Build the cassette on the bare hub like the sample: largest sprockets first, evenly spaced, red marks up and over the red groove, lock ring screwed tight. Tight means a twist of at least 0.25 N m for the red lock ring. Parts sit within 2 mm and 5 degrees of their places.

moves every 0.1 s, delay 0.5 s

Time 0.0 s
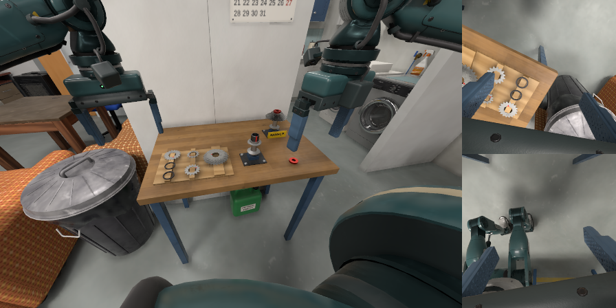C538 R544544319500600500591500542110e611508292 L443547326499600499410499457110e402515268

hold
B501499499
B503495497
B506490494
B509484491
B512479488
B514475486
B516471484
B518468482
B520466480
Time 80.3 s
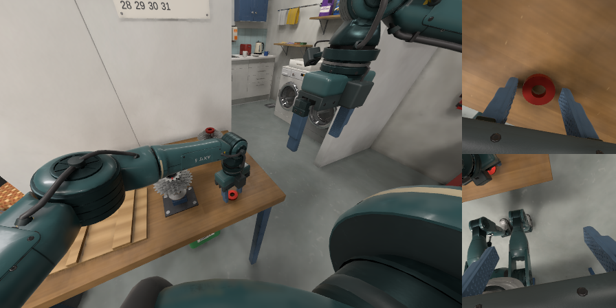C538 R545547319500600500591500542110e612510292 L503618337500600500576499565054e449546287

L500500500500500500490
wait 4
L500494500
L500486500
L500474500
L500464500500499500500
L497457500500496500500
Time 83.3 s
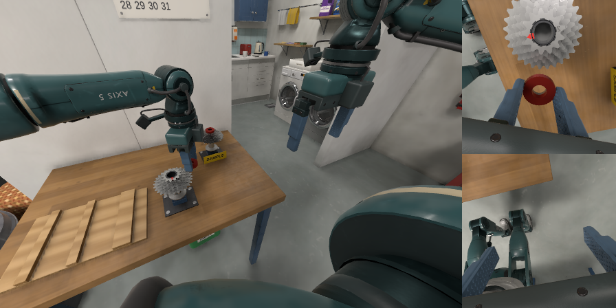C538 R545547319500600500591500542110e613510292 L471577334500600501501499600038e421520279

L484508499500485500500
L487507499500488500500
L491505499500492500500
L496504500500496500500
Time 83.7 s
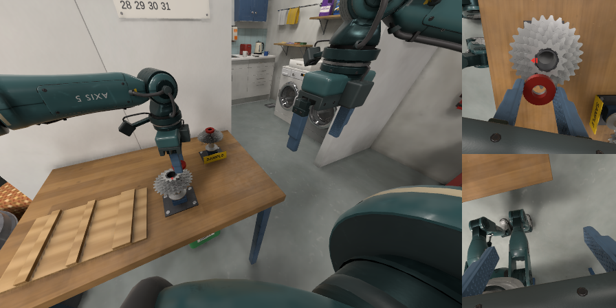C538 R545547319500600500591500542110e612510292 L462579333500600501472499596038e414518275

hold
hold
hold
hold
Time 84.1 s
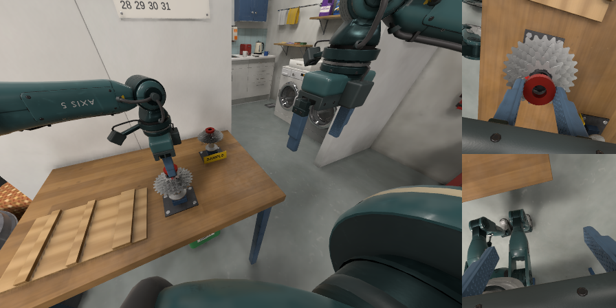C538 R545547319500600500591500542110e613510292 L457582333499600501456499590038e411519273

L500501499
L500503499
L500504500
L501504500
L501503500
hold
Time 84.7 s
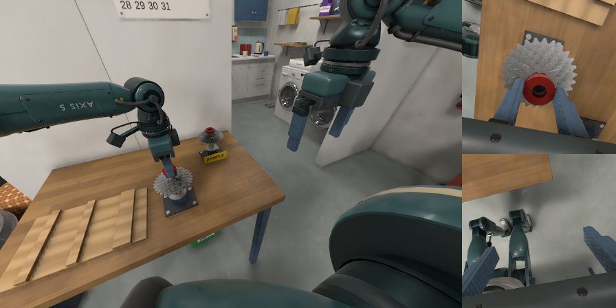C538 R545547319500600500591500542110e612510292 L456583333499600501455499589038e410519273

hold
hold
L500500500
hold
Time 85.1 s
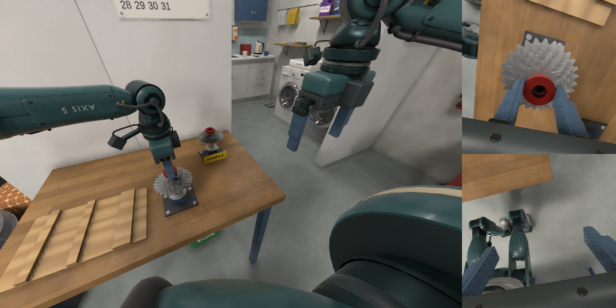C538 R545547319500600500591500542110e612510292 L456584332499600501455499589038e410520273

L499501500
L499502500
L500502500
L501502500
hold
L500501500
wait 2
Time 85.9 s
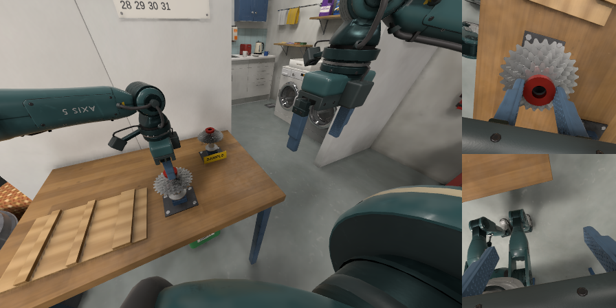C538 R545547319500600500591500542110e612510292 L456585333500600501455499589038e410520273

L500501500500503500500
L500501500500507500500
L500501500500512500500
L501501500499516500500
L501501500499519500500
L501501500500520500500
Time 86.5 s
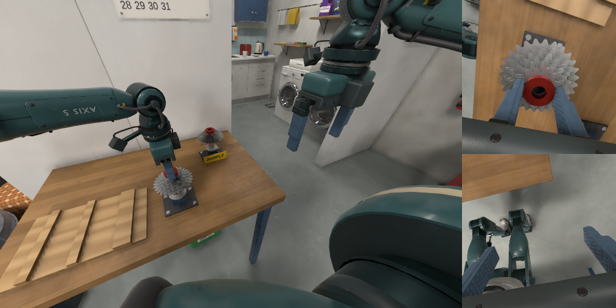C538 R545547319500600500591500542110e612510292 L456585333499600501456499590038e410521274

L500501500500520500500
L500501500500521500500
L500501500500521500500
L500501500500520500500
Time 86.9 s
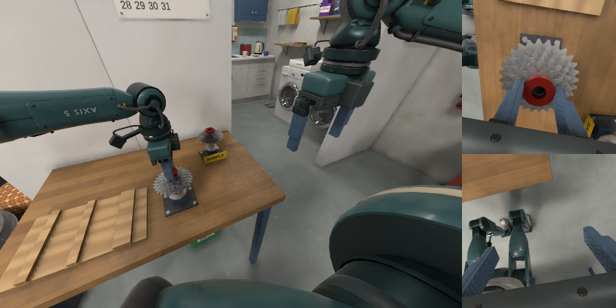C538 R545547319500600500591500542110e612510292 L456585333499600501476499597038e410521274

L500501500500520500500
L500501500500520500500
L500501500500520500500
L500501500500520500500
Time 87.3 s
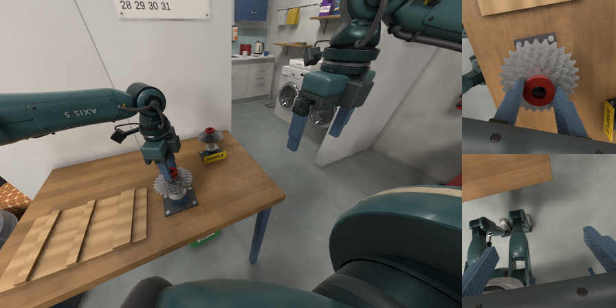C538 R545547319500600500591500542110e612510292 L456585333500600501502499600038e410522274

L500501500500521500500
L500502500500521500500
L500502500500520500500
L501502500499520500500
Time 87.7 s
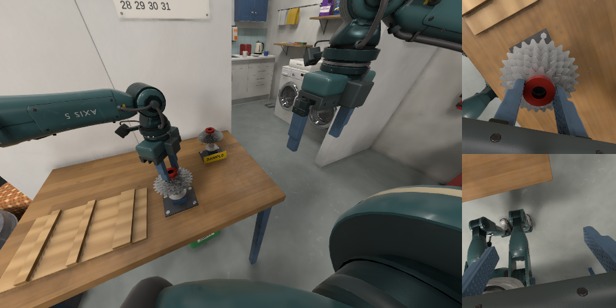C538 R545547319500600500591500542110e612510292 L456585333500600501530499595038e409524274

L501502500499520500500
L501502500500520500500
L501502500500520500500
L500502500500520500500
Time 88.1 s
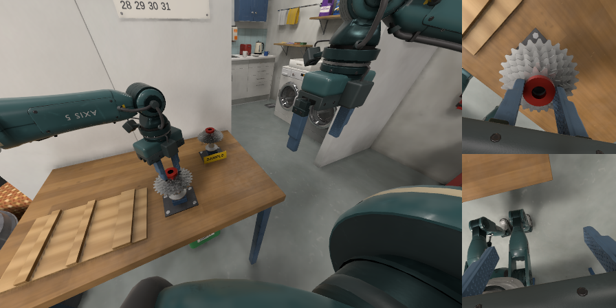C538 R545547319500600500591500542110e612510292 L456585333500600501560499580038e409525274

L500502500500520500500
L500502500500520500500
L500502500500520500500
L500502500500520500500
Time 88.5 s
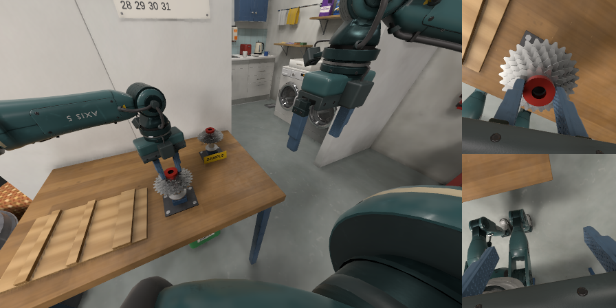C538 R545547319500600500591500542110e613510292 L456585333501600501580499559038e409526274

L500502500500520500500
L500502500500520500500
L500502500500520500500
L500502500500520500500
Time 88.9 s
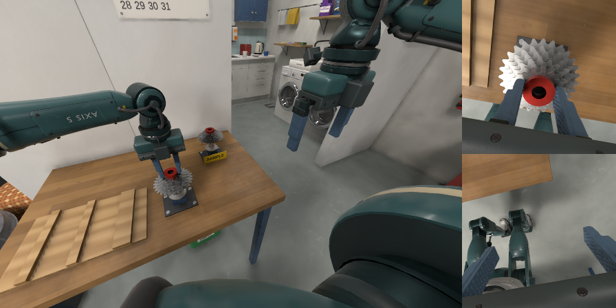C538 R545547319500600500591500542110e612510292 L456585333501600501594499534038e408527275

L500502500500520500500
L500502500500520500500
L500503500500520500500
L500503500500521500500
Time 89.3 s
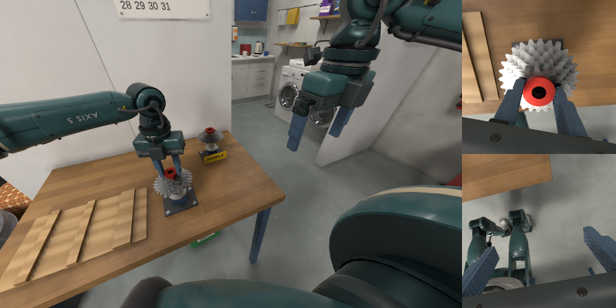C538 R545547319500600500591500542110e612510292 L456585333501600500600499509038e408528275

L500503500500520500500
L500503500500520500500
L500503500500520500500
L500503500500520500500
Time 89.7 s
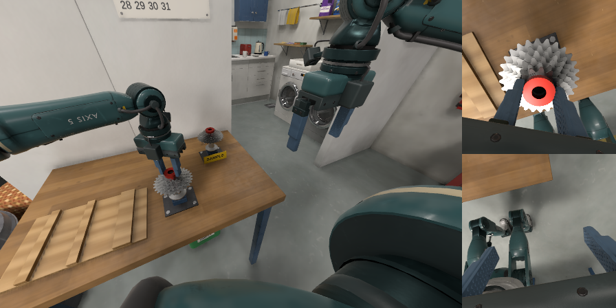C538 R545547319500600500591500542110e612510292 L456585333501600500598499480038e408529275

L500503500500519500500
L500503500500518501500
L500503500500514501500
L500503500500510500500
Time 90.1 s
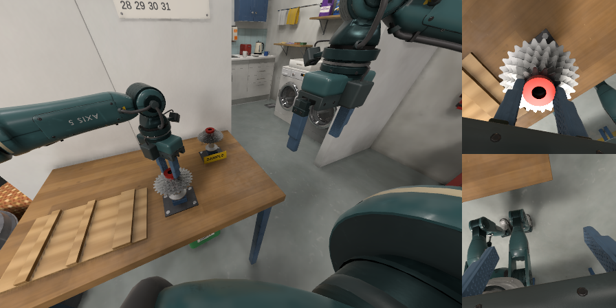C538 R545547319500600500591500542110e612510292 L456585333501600500586499449038e408530275

hold
L500503500500502500500
hold
hold
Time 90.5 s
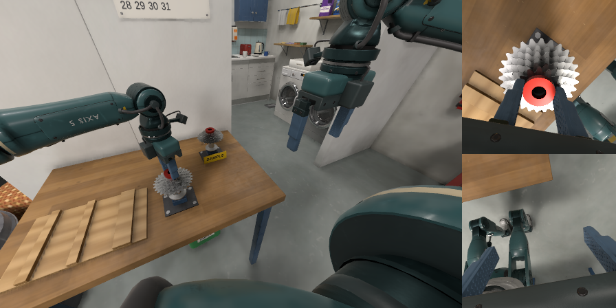C538 R545547319500600500591500542110e612510292 L456585333501600499572499430038e408530275

L500503500500503500500
L500503500500506500500
L500503500500511500500
L500503500500515500500
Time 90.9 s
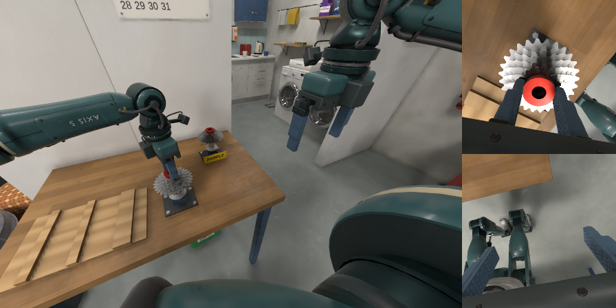C538 R545547319500600500591500542110e612510292 L456585333501600499567499425038e408531275

L500502500500518500500
L500502500500519500500
L500502500500519500500
L500502500500519500500
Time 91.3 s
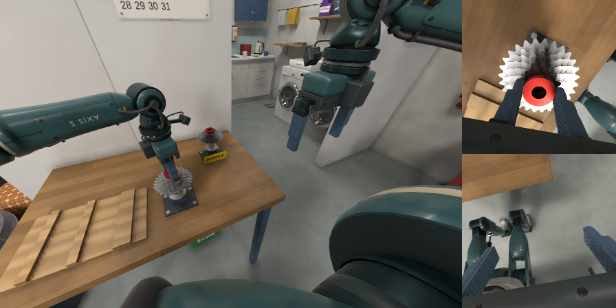C538 R545547319500600500591500542110e612510292 L456585332501600499560499420038e408531275

L500502500500520500500
L500502500500520500500
L500502500500519500500e499499499
L500502500500519500500
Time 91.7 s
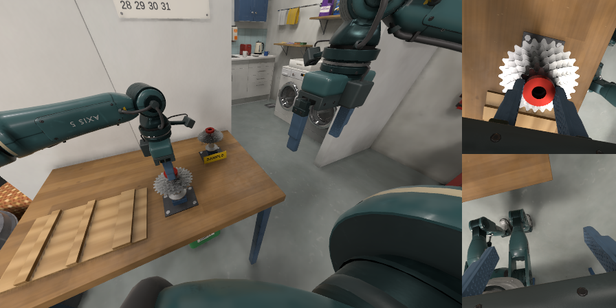C538 R545547319500600500591500542110e612510292 L456585332501600499539499408038e408531275

L500502500500520500500
L500502500500520500500
L500502500500519500500
L500502500500519500500
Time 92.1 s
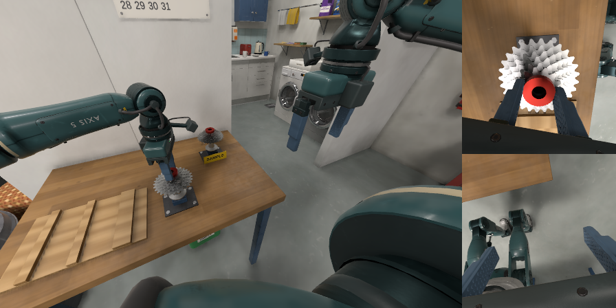C538 R545547319500600500591500542110e612510292 L456585332500600499508499400038e408532275

L500502500500520500500
L500502500500520500500
L500502500500519500500
L500502500500519500500
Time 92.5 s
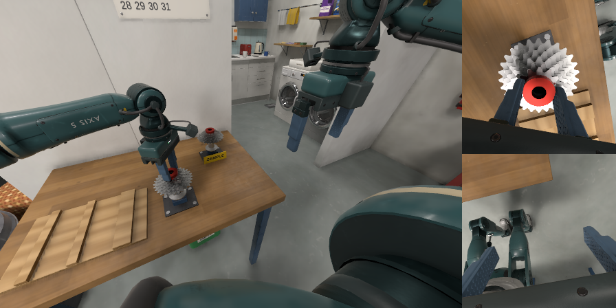C538 R545547319500600500591500542110e613510292 L456585332500600499480499402038e408532275

L500502500500519500500
L500502500500520500500
L500502500500520500500
L500502500500519500500
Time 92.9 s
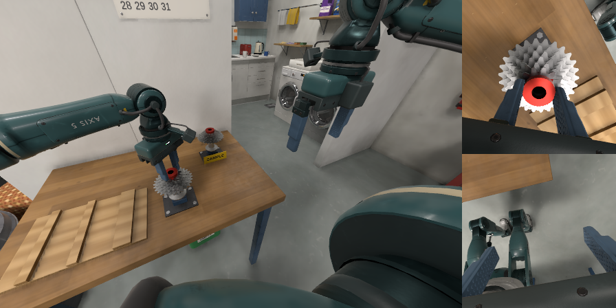C538 R545547319500600500591500542110e613510292 L456585332500600499456499410038e408533275

L500502500500519500500
L500502500500520500500
L500502500500520500500
L500502500500519500500
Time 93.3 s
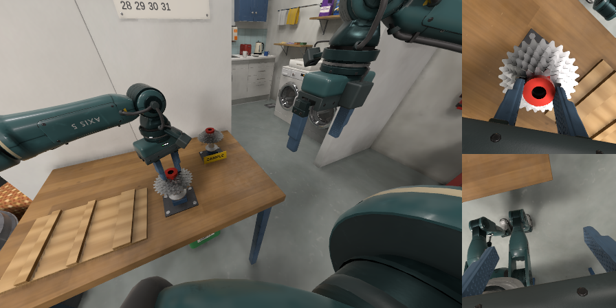C538 R545547319500600500591500542110e613510292 L456585332499600499433499426038e408533275

L500502500500519500500
L501502500500519500500
L500502500500520500500
L500502500500520500500
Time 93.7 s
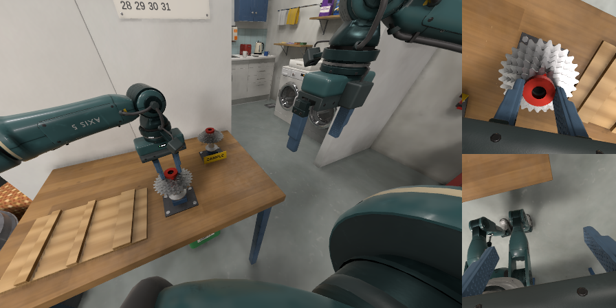C538 R545547319500600500591500542110e613510292 L456585332499600499414499448038e407534275

L500502500500520500500
L500502500500519500500
L500502500500519500500
L500502500500519500500
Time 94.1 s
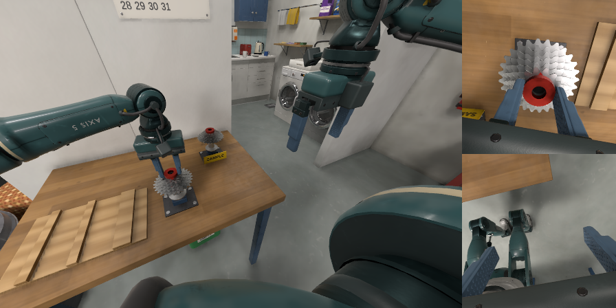C538 R545547319500600500591500542110e612510292 L456586332499600500403499477038e407534275

L500502500500520500500
L500502500500520500500
L500502500500519500500
L500502500500517500500
